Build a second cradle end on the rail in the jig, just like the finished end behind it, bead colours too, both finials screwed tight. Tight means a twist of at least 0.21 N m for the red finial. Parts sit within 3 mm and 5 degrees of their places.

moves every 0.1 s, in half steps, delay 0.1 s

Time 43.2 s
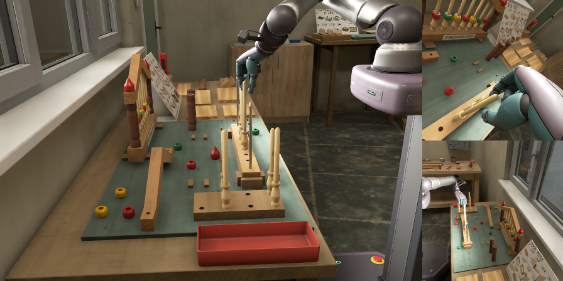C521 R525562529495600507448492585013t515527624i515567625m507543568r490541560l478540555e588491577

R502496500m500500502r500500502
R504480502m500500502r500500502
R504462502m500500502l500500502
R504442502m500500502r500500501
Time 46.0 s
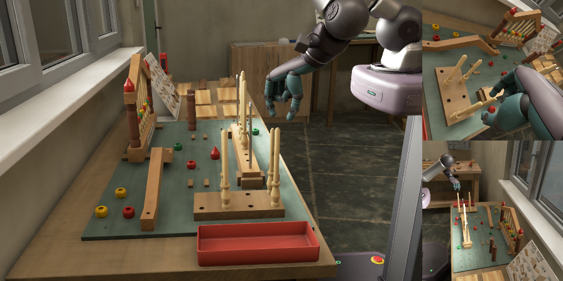C521 R537560450496600504428495569016t515525624i515569625m506543574r490540566l478539559e551471509

R492558506
R498550504
R502540504
hold
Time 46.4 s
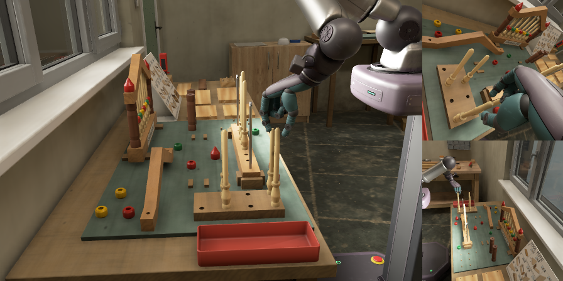C521 R535570450496600504427494569016t515525624i515569625m506543574r490540566l478539559e548476506

R502510504
hold
Rt500505500i500495500
hold
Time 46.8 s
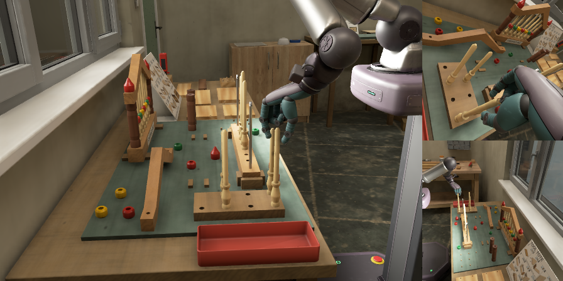C521 R535573450495600504427494569016t515525624i515569625m506543574r490540566l478539559e547477506

Rt500505500i500495500
Rt500504500i500495500
Rt500504500i500495500
Rt500504500i501495500
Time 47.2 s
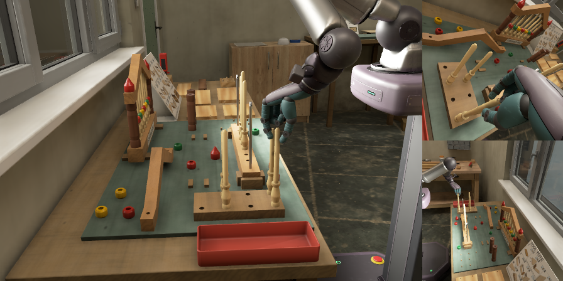C521 R535573450495600504427494569008t515530624i515563625m506543574r490540566l478539559e547477506

Rt500504500i501495500
Rt500505500i501495500
Rt500501500i500497500
Rt500504498i500495498m500500499
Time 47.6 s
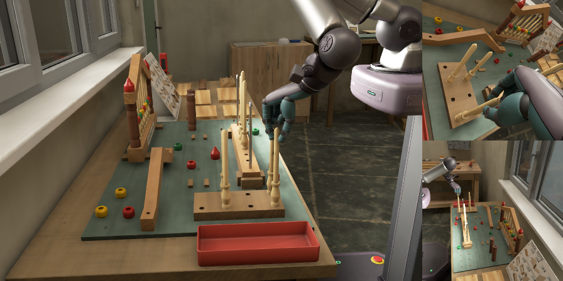C521 R535573450495600504427494569002t515534625i516559626m506543574r490540566l478539559e547477506

Rt501509497i501491497m500500497r500500497l501501498
Rt501512496i502490496
Rm500500497r500500497l501501497
Ri502490496m500500497r500500497
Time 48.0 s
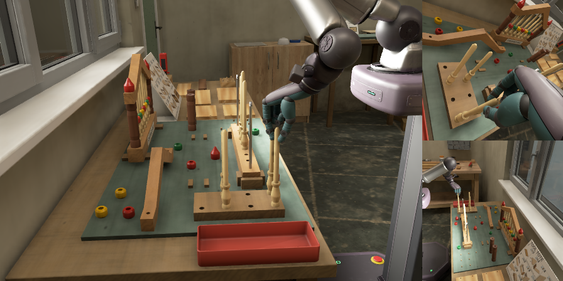C521 R535573450495600504427494569000t515535624i516557625m506543572r490540564l479540558e547477506

R502496502m500500497l500500498
R504488500m500500497r500500497l500500498
R504476500e506492506
R502460500m500500497r500501497l500501498e509486514
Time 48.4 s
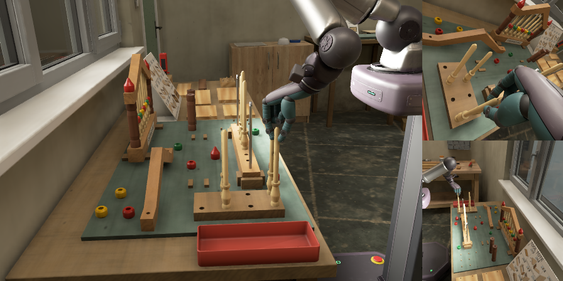C521 R535572450495600504427494569000t515535624i517557625m507543568r490540561l479540555e547477506

R500450502
R498444502t502511497m500500497r500501498l500501498
R500448502
R500464502m500501498r500501498l500501498
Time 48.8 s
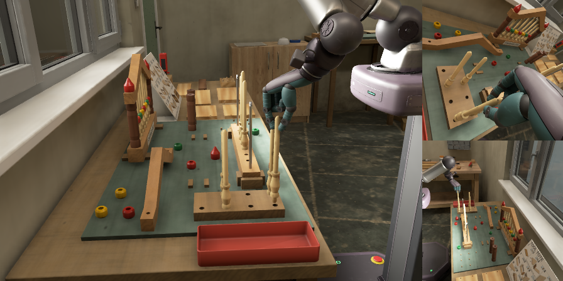C521 R535565450495600503427494569000t515535624i517557625m507544565r490541558l478541553e549474508

R502482502
hold
Rm500501499r499502499
hold
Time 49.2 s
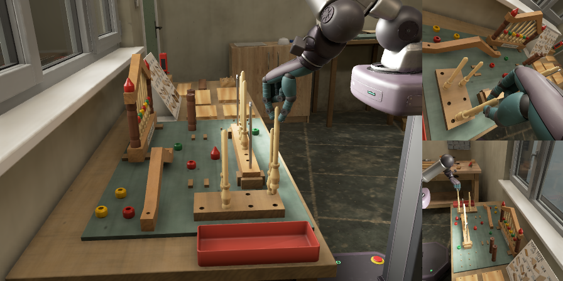C521 R535560450495600504427494568000t515535624i517557625m507545564r490542556l478542551e551471510

R504494502500502500500t502512496i502488496
R512474511500514500500t502513496i502487496
R521452523500526500500t502514495e530460505
R534440544500538500500i501487495e551438512
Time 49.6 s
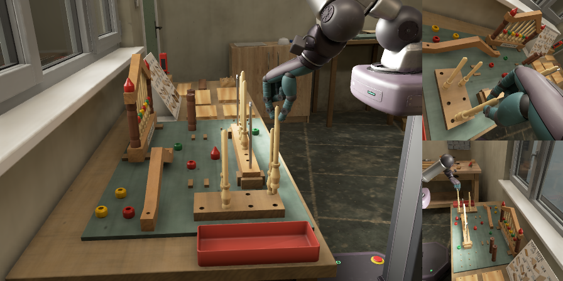C521 R536559450496600504429494570001t515535624i517557625m507545563r489543556l478542551e552470510

R545438560500544500500e563430523
R551448576500546498500t502513496e579424532
R548454588500546498500e582430538
R542464594500546498500
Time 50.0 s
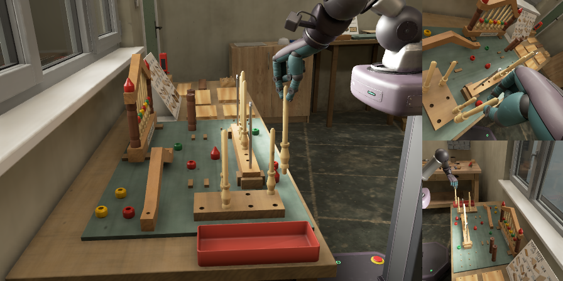C521 R542549459496600504448494585000t515536624i516557625m507545563r489543556l478542551e562459513

R537470598500546500500
R531476606500548500500
R529476613500548498500
R524476619500546498500
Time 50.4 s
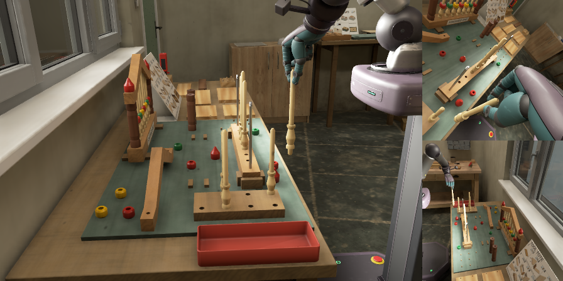C521 R548544476498600505473495596001t515535624i516557625m507545563r489543556l478542551e575450522

R518476621502546498500
R510480623502546500500e580484554
R502484626502546500500
R494490628500546500500
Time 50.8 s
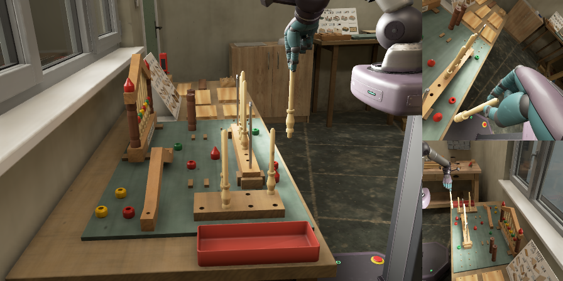C521 R552540494500600505497495600001t515535624i516557625m507545563r489543556l478542551e591445532

R486496629500546500500
R476498629500546500500
R470498631502544500500
R464500626502544500500
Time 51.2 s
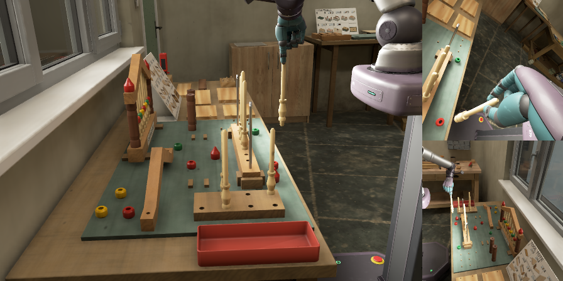C521 R549539519501600504528495596001t515535624i516557625m507545563r489543556l478542551e600445540

R460506622502542500500
R455516616502540500500e470540551
R447526614502538500500
R441538609502532500500
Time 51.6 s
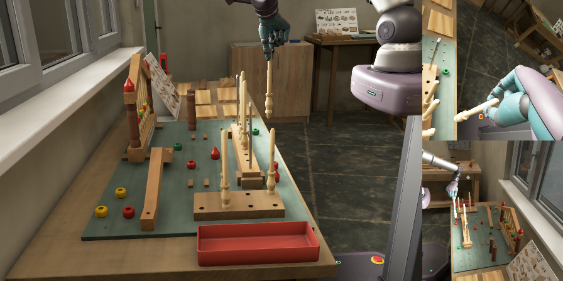C521 R542540540503600504552495585001t515535624i516557625m507545563r489543556l478542551e599449547

R435548603500524500500
R428558587
R427566569
R440566543502500502500
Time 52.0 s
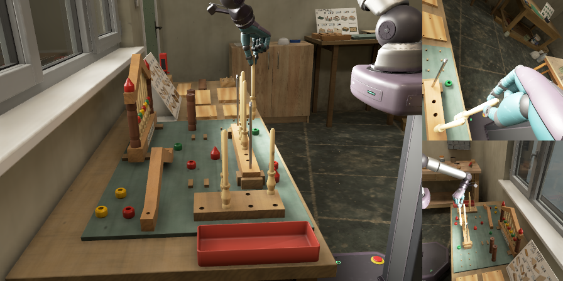C521 R531548558504600503565495576001t515535624i516557625m507545563r489543556l478542551e590460556

R461560522
R482538505
hold
hold
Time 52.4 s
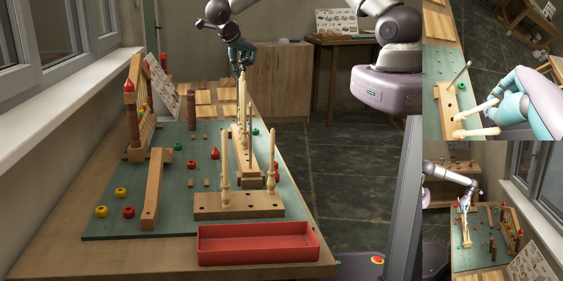C521 R523558565504600503565495576001t515535624i516557625m507545563r489543556l478542551e581469559

hold
hold
hold
hold
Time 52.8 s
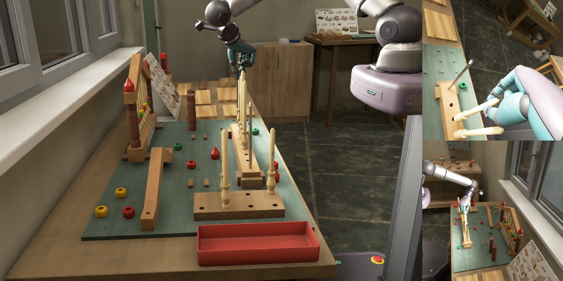C521 R523559564504600504565495576001t515535624i516557625m507545563r489543556l478542551e581469559

hold
R502498496
hold
hold
hold
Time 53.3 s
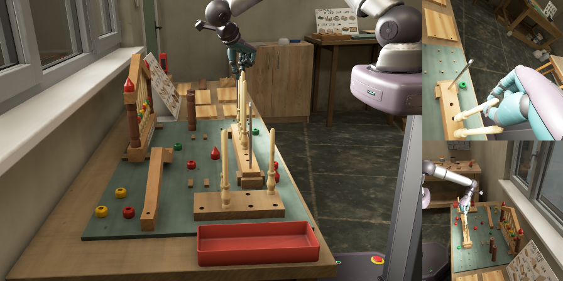C521 R523559564504600504565495576001t515535624i516557625m507545563r489543556l478542551e581469559

hold
R504504504
R506508508
R506516508
R506520506
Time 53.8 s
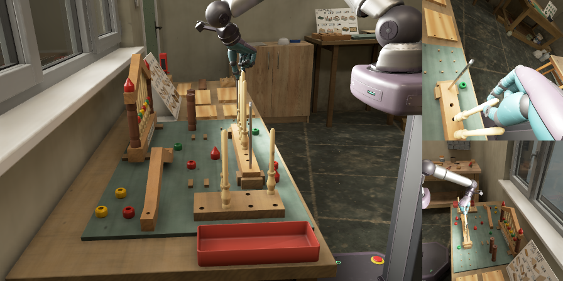C521 R523560565504600504565495576001t515535624i516557625m507545563r489543556l478542551e581469559

R504524502e494518510
R504526500e492520510
R504532500
R502532498
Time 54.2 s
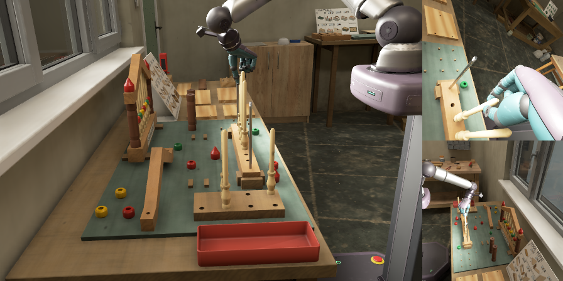C521 R523564565504600504565495576001t515535624i516557625m507545563r489543556l478542551e580471561

R502524498
R502512498
hold
hold
Rt500507498i501493498
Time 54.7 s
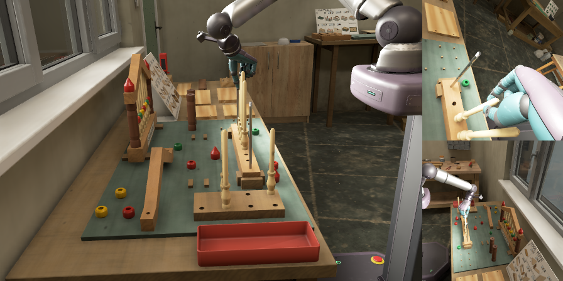C521 R523568565504600504565495576001t515535624i516557625m507545563r489543556l478542551e579474562

Rt500499500i500499500
Rt500498500i500502500
Rt500496500i499504500
Rt500493500i499509500m500500502r500499502l500499501
Ri499508500m500498506r501496504l501497503
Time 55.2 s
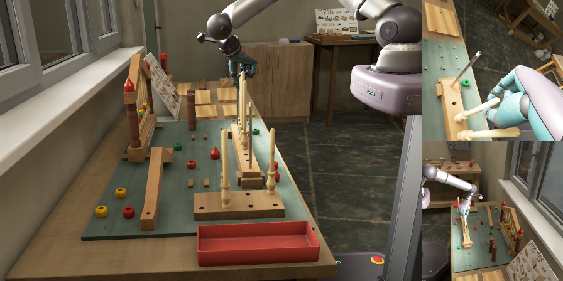C521 R523568565504600504565495576006t515532624i516560626m507545563r489543556l478542551e579474562

Rt500496500m500499504r500499505l500499504
Rt500499500i500501500m500499507r500499503l501499503
Rr500501505l500501504
Rm499500505l501499504
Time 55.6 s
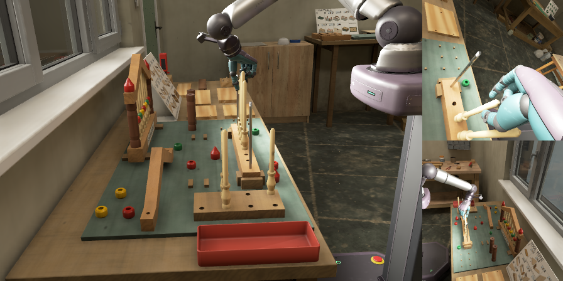C521 R523568565504600504565495576013t515527624i515567626m507544568r490541560l478540555e579474562

Rl501499504
Rm500500502r500500502
R502490500
R500472500m500500501r500499501
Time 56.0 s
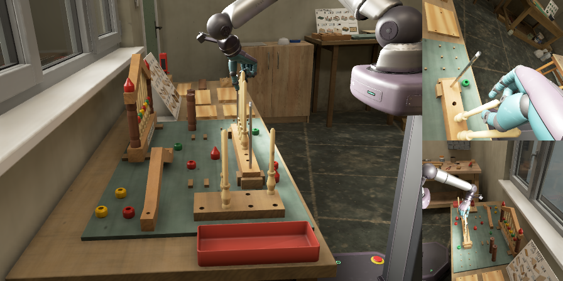C521 R523568565504600504565495576013t515527624i515566626m506543573r490541565l479539559e579474562

R498450498500498500500r500499501
R494430496500492500500
R481426477502478498500
R458430450504460498500
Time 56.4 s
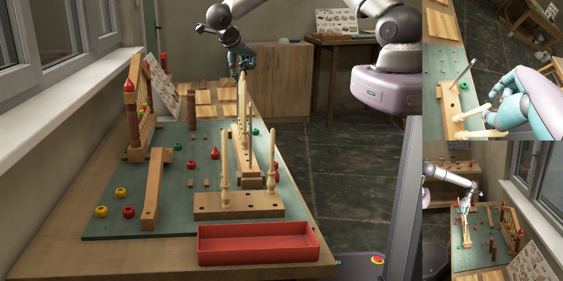C521 R523559565504600504563495578013t515527624i515566626m506543574r490540566l479539559e581470560

R440440415504444498500
R435446389504436498500e472480457
R442454371504434498500i500501500
R452464362504434500500
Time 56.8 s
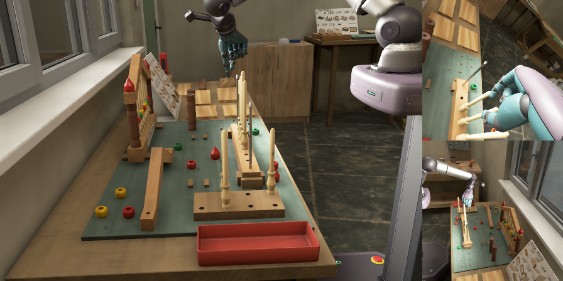C521 R513549551503600507535492593013t515527624i515566626m506543574r490540566l479539559e579465553

R465476354504436500500t500499500
R477488349504436500500
R487496345504438500500i500501500e464496450
R493500346504440500500t500499500e464500452
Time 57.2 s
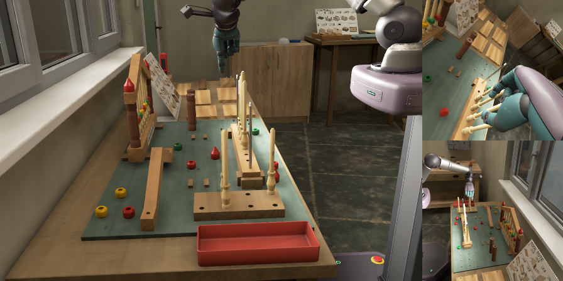C521 R506545526500599511497489599014t515526624i515567626m506544574r490540566l479539559e574462545

R499504348504442502500t500499500e462504450
R505510348502444502500e460506446
R511518348502444502500t500499500i499502500e457510444
R513526348502446502500e451516438
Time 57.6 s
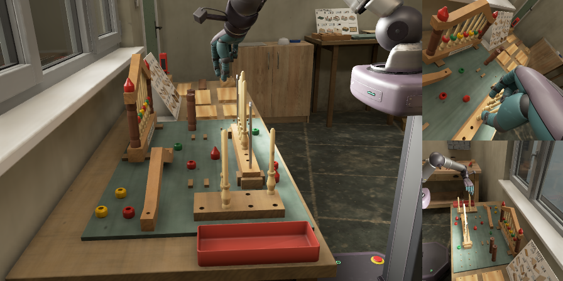C521 R505546499495599513463487592015t515525624i515568626m506544574r490540566l479539559e567462536

R513532348502446502500i500501500e449522432
R513534352502448502500e449528428
R509538356502448502500e451532428
R507540360502448504500e453536426
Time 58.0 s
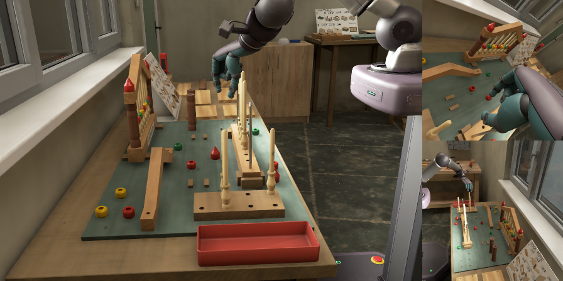C521 R507552472491599512436485575017t515525624i515569626m506544574r490540566l479539559e558465524

R502540378502450504500e461534436
R498534404500452504500
R497522440500464502500
R497512472498478502500
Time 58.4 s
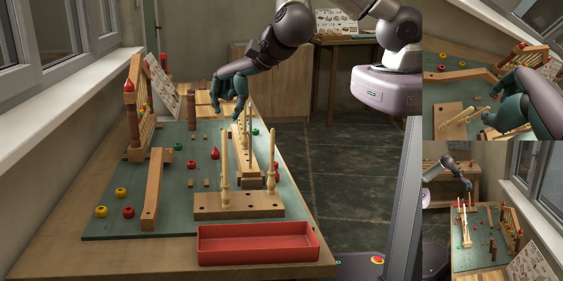C521 R507559451486598510417483553017t515525624i515569626m506544574r490540566l479539559e551471512

hold
hold
R502498502500500500500
R502498502
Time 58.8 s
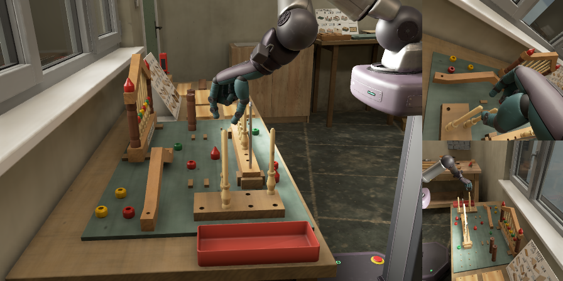C521 R506560449484598509414482547017t515525624i515569626m506544574r490540566l479539559e551472512

hold
R502508504
R502526504
R502542504
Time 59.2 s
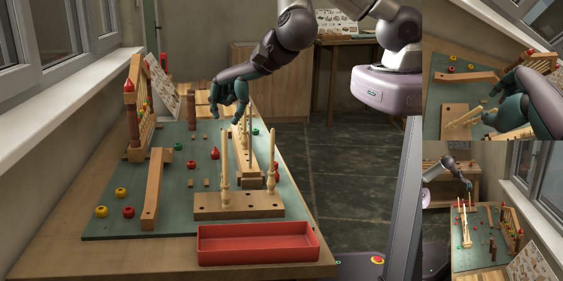C521 R506560449485598509414482547017t515525624i515569626m506544574r490540566l479539559e550472511

R502552504
R500552506
R500546504
R500532502
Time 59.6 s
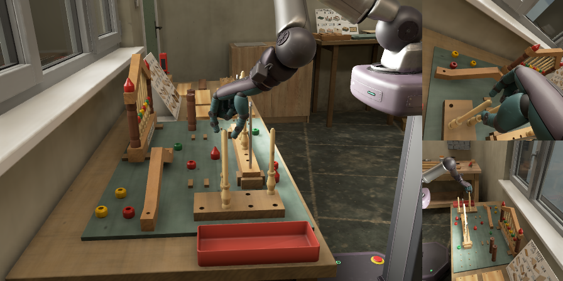C521 R506568450485598509414482547017t515525624i515569626m506544574r490540566l479539559e548476510

hold
hold
hold
Rt501505500i500494500
hold
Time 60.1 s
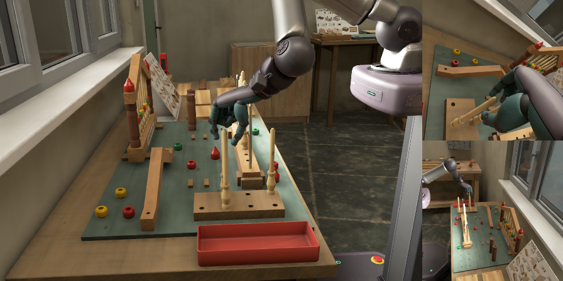C521 R506572450485598509414482547017t515525624i515569626m506544574r490540566l479539559e546479509

Rt500505500i500494500
Rt500504500i500493500
Rt499504500i500494500
Rt500504500i501493500
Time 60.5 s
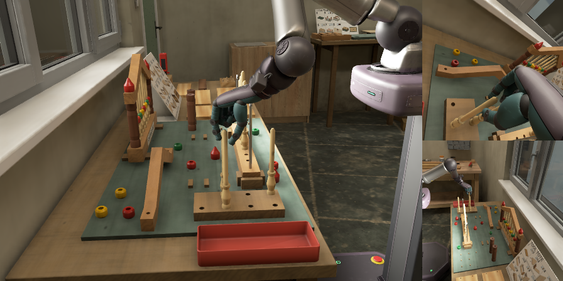C521 R506572450485598509414482547007t515531624i516562626m506544574r490540566l479539559e546479509

Rt500504500i501493500
Rt500501499i500496499
Rt501505498i501493497m500500499r500500499
Rt501510497i502490495m500500497r500500497l500500498
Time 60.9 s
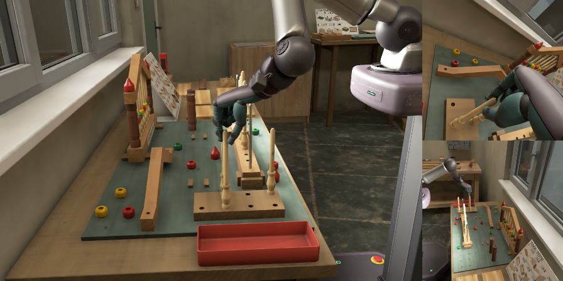C521 R506572450485598509414482547003t515533625i516557627m506544574r490540566l479539559e546479509

Rt502513496i502491495l501500497
Rt501513496i502490496m500500497r500500497
Rt500510497i501491497m500500497r500500497l501501497
Rt500505499i500493498m500500497r500500497
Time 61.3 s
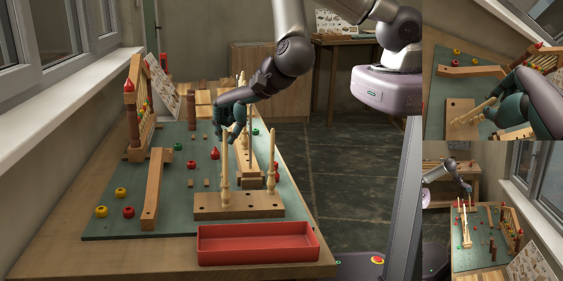C521 R506572450485598509414482547001t515534624i516556625m506544571r490540563l479539557e546479509

Rt501504499i501494498m500500497r500500497l500500498
Rm500500497r500501498l500501499
Rm500500498
Rl500501500
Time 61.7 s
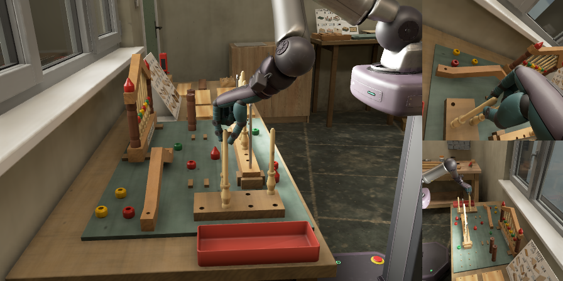C521 R506572450485598509414482547002t515534624i516556626m506544568r490540560l479540554e546479509

R502492502
R502482502e502498508
R500468502
R498458504
R498448504
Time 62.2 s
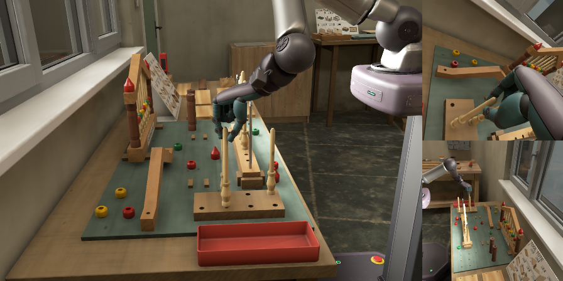C521 R506571450485598509414482547002t515533624i516556626m506544566r490541559l479541554e547478510

R502446504
R504454502
R504472502
hold
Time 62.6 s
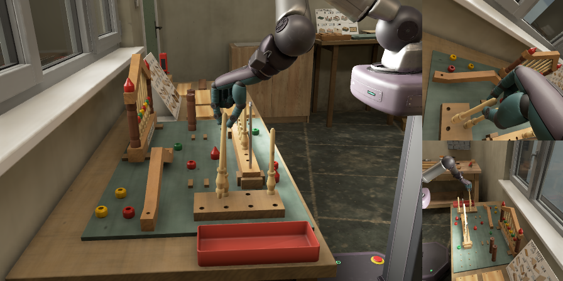C521 R506562450485598509414482547002t515533624i516556625m506544566r490541559l479541554e550473512

hold
hold
hold
hold
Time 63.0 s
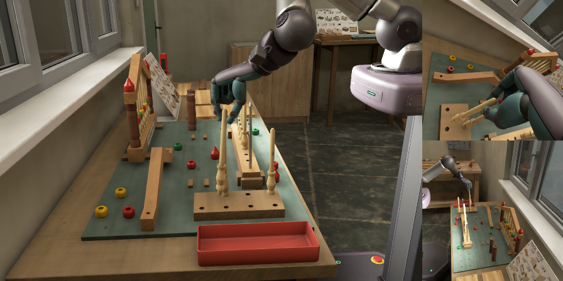C521 R506560450485598509414482547002t515533624i516556625m506544566r490541559l479541554e550472512

R502498504
hold
hold
hold
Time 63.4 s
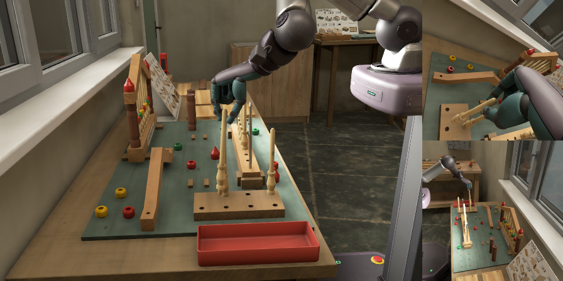C521 R506560450485598509414482547002t515533624i516556625m506544566r490541559l479541554e551472512

R485492527t501507499m500500501
R465484554
R458474590498504500500m500500499r499501500l500500499e529482571
R469472611498508500500t501507498m500500499e538476582
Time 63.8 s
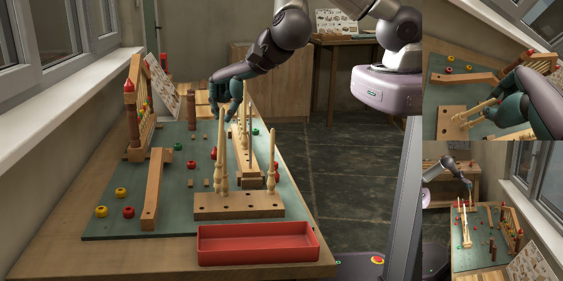C521 R504560452485598509414482547002t515533624i516556625m506544567r490541559l479541554e552471515

R495474618498520498500r500501499e543474576
R521478617498532496500e545472562
R545484612496542494500t501507498i501493498m500500499
R561490613496544494500
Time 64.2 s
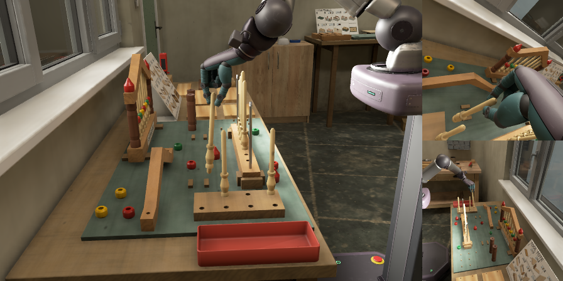C521 R500555473487599509419484556001t515534624i516556626m506544566r490542559l478541553e559467528

R569496613496542496500t501508497i501491497r500500499l500500499
R569502615496538496500t501510497i501490497m500501498r499501498l500501499
R565506615496534496500t502511496i502489496l500501498e563476557
R561506615496530496500t502512496i502488495e567480557
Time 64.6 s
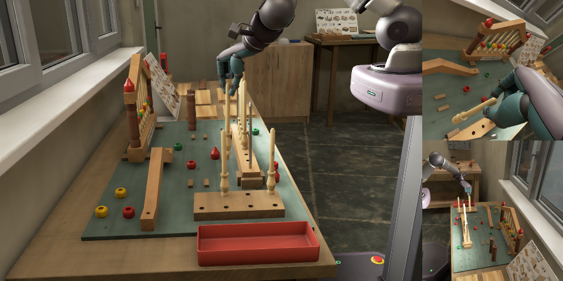C521 R510554490491599509433487573001t515534624i516556626m506544565r490542558l478541553e569461537

R557506611498524498500t502511497i502489496m500500499r500500499e572482555
R551508604498516498500t501507498i501494498
R538514582t500506499l501500501
R525520557500504498500m500499501r500500501
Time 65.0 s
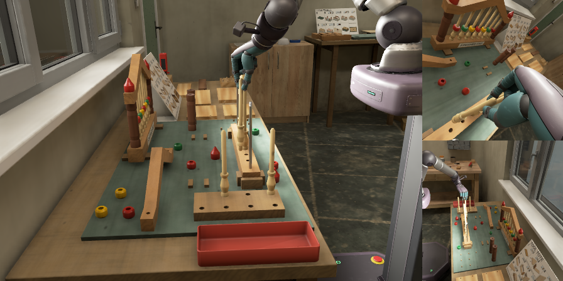C521 R521556512494600508447490584001t516534624i516556625m506545563r490543556l478542551e581457546

R515518531
hold
hold
hold
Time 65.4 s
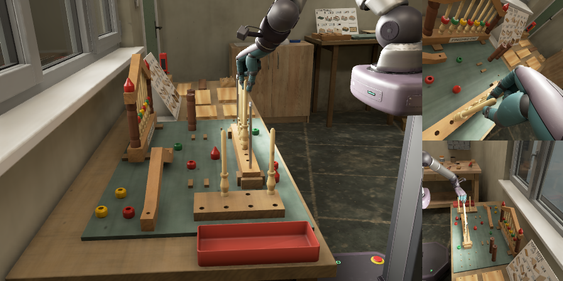C521 R524559519495600508448491585001t516534625i517556626m506544564r490543557l479542552e586457550

hold
hold
R502504502498500498500
R504510502494500498500
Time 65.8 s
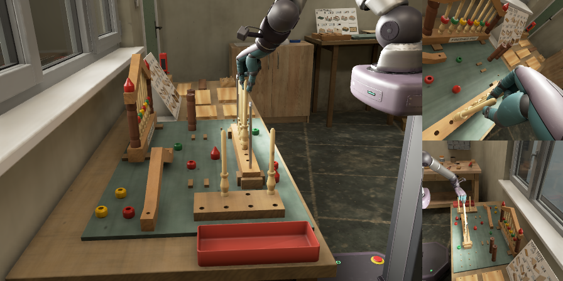C521 R524559519496600508448491585001t516534625i517556626m506544564r490543557l479542552e586457550

R506518500
R506522498496500498500
R504524498
R502524500
